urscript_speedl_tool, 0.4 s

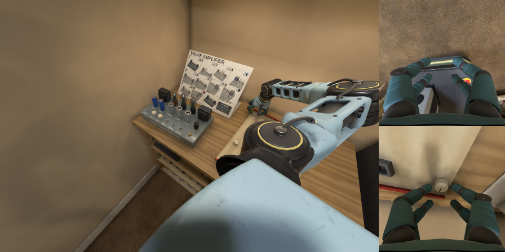R 413 541 578, 15 94 31, -91 1 41, 34, tips 18 -25 131, 19 25 131, -19 25 131, -19 -26 131. L -216 979 -309, 7 100 -7, -60 10 79, 40, tips 19 28 131, 19 -28 131, -19 -28 131, -19 27 131. Base. Head -47 50. Camera 1397, 0 77 64, 100 0 0

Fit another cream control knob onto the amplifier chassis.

speedl(in_tool([0.004, -0.001, 0.002, 0.00, 0.00, 0.00]), a=5) # right
rq_move(200) # right
set_thumb([0.000, 0.011, 0.000]) # right
set_index([0.000, -0.011, -0.001]) # right
set_middle([0.000, -0.019, 0.000]) # right
set_ring([0.000, 0.021, 0.000]) # right
speedl(in_tool([0.000, 0.000, 0.000, 0.00, 0.00, 0.00]), a=5) # left
rq_move(164) # left
set_thumb([0.000, 0.000, 0.000]) # left
set_index([0.000, 0.000, 0.000]) # left
set_middle([0.000, 0.000, 0.000]) # left
set_ring([0.000, 0.000, 0.000]) # left
set_base([0.000, 0.000, 0.000])
set_head([0.00, 0.00])
